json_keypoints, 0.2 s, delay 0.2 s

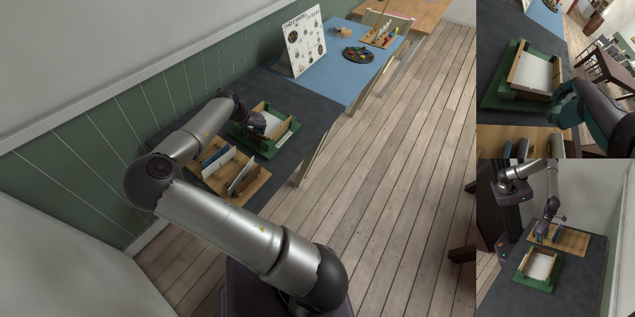R 582 75 116, 1 0 -100, 44 -90 0, 27, tips 15 26 125, 24 68 126, 6 68 126, -10 41 66, -21 40 59. Camera 15 153 731, 58 -2 -81, -4 -100 0
{"arm": {"points": [580.8, 73.9, 236.0, 571.3, 95.5, 116.1, 591.8, 53.5, 116.0], "thumb": [15.1, 25.9, 124.7], "index": [23.6, 67.5, 125.6], "middle": [6.5, 67.7, 125.8], "ring": [-9.7, 40.6, 66.1], "little": [-21.0, 39.5, 59.3]}}

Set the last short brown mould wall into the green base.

{"arm": {"points": [504.5, 80.9, 235.7, 506.3, 104.6, 115.8, 502.1, 58.0, 115.6], "thumb": [15.3, 25.9, 124.7], "index": [23.6, 67.8, 125.6], "ring": [-9.7, 40.6, 66.2], "little": [-20.7, 39.6, 59.3]}}
